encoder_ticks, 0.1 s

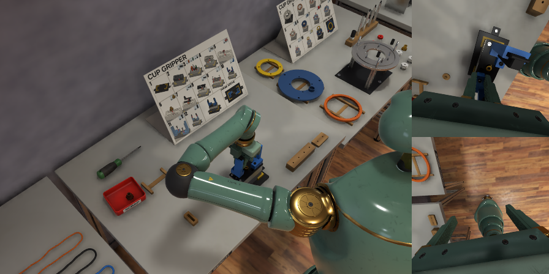R joints 143 84 -113 131 -119 129 -128, 330 -359 233, 0 0 -100, -77 -64 0, 110. L joints 108 65 -101 124 -121 105 -30, 402 287 125, -1 2 -100, -83 -56 0, 17. Torso joints 305. Base. Camera -325 598 1184, 62 -17 -76, -26 -97 0
3675,3003,763,3539,696,3521,587,110,3279,2786,894,3459,668,3246,1703,17,305,0,0,2048

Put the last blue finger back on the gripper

3675,3002,763,3539,696,3520,587,110,3282,2785,890,3458,669,3243,1665,0,305,0,0,2048
